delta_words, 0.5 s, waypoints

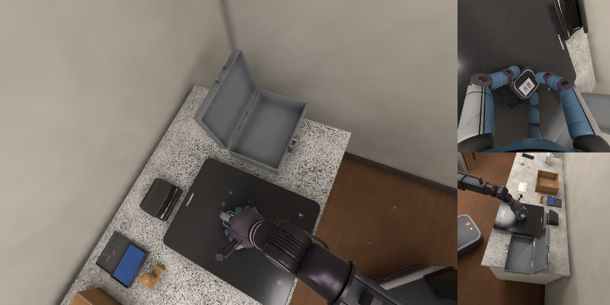R -128 662 80, -59 75 30, 6 -33 94, 39, tips 0 -35 147, 10 6 147, -32 19 147. Camera 726, -18 91 38, 98 19 0

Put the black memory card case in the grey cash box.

R right 0 tipleft 1 close 16t500507498i490495495m508495497
